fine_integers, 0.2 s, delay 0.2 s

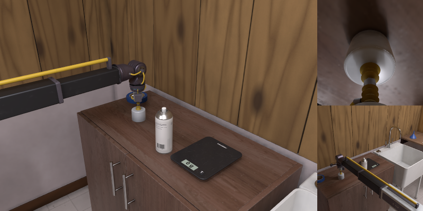R 568 -781 912, 0 0 -100, 0 -100 0, 0. Camera -549 -760 1461, 90 -9 -43, -11 -99 -1
56811,-78071,91236,-31403,12,15,0

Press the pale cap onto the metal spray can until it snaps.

56685,-78159,95186,-31415,14,-1,0
